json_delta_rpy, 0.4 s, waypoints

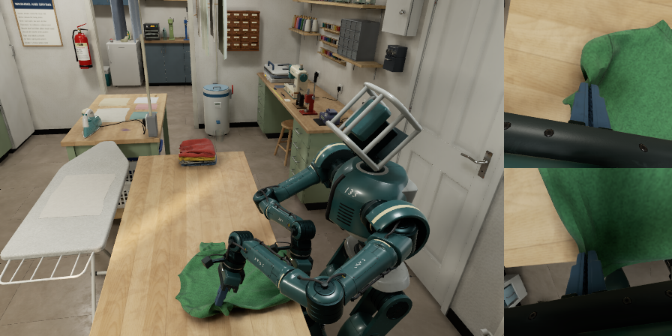R 302 128 924, 14 23 -96, 2 -97 -23, 3. L 550 157 945, 34 16 -93, 2 -99 -17, 2. Base. Camera 604 913 1790, -17 -87 -46, -98 18 2

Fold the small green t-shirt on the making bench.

{"right": {"position": {"x": -0.3, "y": -18.6, "z": 5.4}, "rotation": {"roll": 6.2, "pitch": 0.1, "yaw": -0.1}, "grip": 0.04}, "left": {"position": {"x": 0.3, "y": -31.5, "z": 7.8}, "rotation": {"roll": 7.4, "pitch": -1.8, "yaw": -1.0}, "grip": 0.00}, "base": {"forward": 0.0, "left": 0.1, "turn_left": 0.0}}
